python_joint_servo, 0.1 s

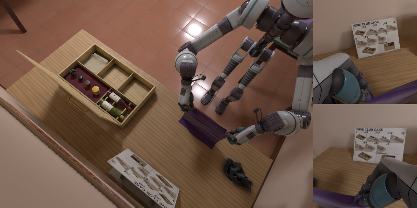R joints 60 29 -14 105 51 -87 43, 773 -168 1053, -5 54 -84, 100 -3 -8, 0, tips 21 49 154, 30 63 155, 5 62 155. L joints 70 31 -30 104 50 -87 48, 779 103 1063, -8 -42 -90, -100 2 8, 0, tips 21 -49 154, 30 -64 155, 6 -62 154. Torso joints 480. Base. Camera 1336 -141 2197, -37 -17 -91, -58 81 8
right.servo_j([1.041, 0.500, -0.242, 1.837, 0.886, -1.523, 0.742])
right.gripper.move(0.000)
right.move_thumb(0.021, 0.049, 0.154)
right.move_index(0.030, 0.063, 0.155)
right.move_middle(0.005, 0.062, 0.155)
left.servo_j([1.217, 0.540, -0.521, 1.820, 0.873, -1.515, 0.843])
left.gripper.move(0.000)
left.move_thumb(0.021, -0.049, 0.154)
left.move_index(0.030, -0.064, 0.155)
left.move_middle(0.006, -0.062, 0.154)
torso.move(0.480)
base.move(0.000, 0.000, 0.000)

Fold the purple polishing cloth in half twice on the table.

right.servo_j([0.978, 0.508, -0.220, 1.888, 0.885, -1.491, 0.745])
right.move_thumb(0.023, 0.065, 0.149)
right.move_index(0.029, 0.052, 0.151)
right.move_middle(0.006, 0.057, 0.153)
left.servo_j([1.168, 0.566, -0.520, 1.879, 0.857, -1.489, 0.861])
left.move_thumb(0.023, -0.066, 0.149)
left.move_index(0.029, -0.052, 0.151)
left.move_middle(0.007, -0.058, 0.152)
